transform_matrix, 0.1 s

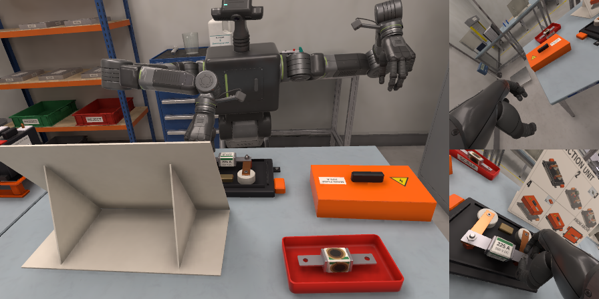R 504 -126 48, 0 0 -100, 96 -28 0, 6, tips 19 32 107, 18 63 109, 7 43 74, -10 40 66, -22 39 59. L 335 443 192, 0 0 -100, -100 0 0, 58, tips 15 -10 124, 24 -83 125, 7 -83 125, -10 -41 66, -21 -39 59. Base. Camera 1243 -35 467, -89 -5 -46, -1 100 -8
right matrix: 0.277 0.961 0.000 0.504 0.961 -0.277 0.002 -0.126 0.002 0.000 -1.000 0.048; gripper: 0.006; thumb: 0.019 0.032 0.107; index: 0.018 0.063 0.109; middle: 0.007 0.043 0.074; ring: -0.010 0.040 0.066; little: -0.022 0.039 0.059
left matrix: 0.003 -1.000 -0.001 0.335 -1.000 -0.003 -0.003 0.443 0.003 0.001 -1.000 0.192; gripper: 0.058; thumb: 0.015 -0.010 0.124; index: 0.024 -0.083 0.125; middle: 0.007 -0.083 0.125; ring: -0.010 -0.041 0.066; little: -0.021 -0.039 0.059
base: 0.000 0.000 0.000

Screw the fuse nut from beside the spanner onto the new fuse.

right matrix: 0.278 0.961 0.000 0.502 0.961 -0.278 0.001 -0.127 0.001 -0.001 -1.000 0.061; gripper: 0.014; thumb: 0.017 0.026 0.107; index: 0.018 0.067 0.107; little: -0.021 0.039 0.059
left matrix: 0.003 -1.000 0.000 0.335 -1.000 -0.003 -0.002 0.443 0.002 0.000 -1.000 0.192; gripper: 0.059; thumb: 0.016 -0.010 0.124; index: 0.024 -0.084 0.125
